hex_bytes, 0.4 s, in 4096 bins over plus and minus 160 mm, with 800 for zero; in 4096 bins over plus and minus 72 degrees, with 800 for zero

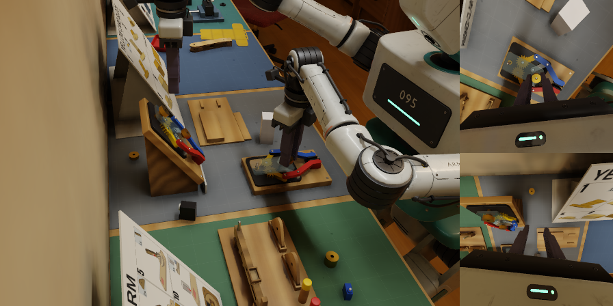R -109 496 857, 0 100 0, -6 0 100, 40. L 174 646 775, 0 100 0, 64 0 77, 23. Base. Camera 700, 3 64 77, 100 -5 0

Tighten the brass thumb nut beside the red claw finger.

800800800800800800B06800800800800800865FF4800800800
